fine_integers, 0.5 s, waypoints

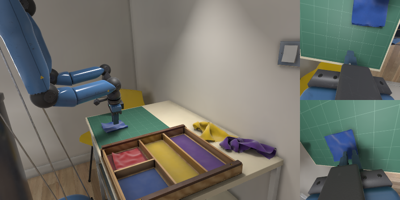R 413 0 853, 0 29 -96, -1 -96 -29, 16. L 457 221 875, 5 -22 -97, -100 0 -5, 0. Base. Camera 195 -1021 1286, 37 88 -31, 91 -41 -7
41336,-24,85288,-28442,132,-53,1579,45680,22089,87500,21156,-21342,2864,0,0,0,0

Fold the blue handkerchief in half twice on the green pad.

41335,-27,85290,-28442,132,-58,1579,36245,9471,83674,20452,-20606,3260,0,6,14,2
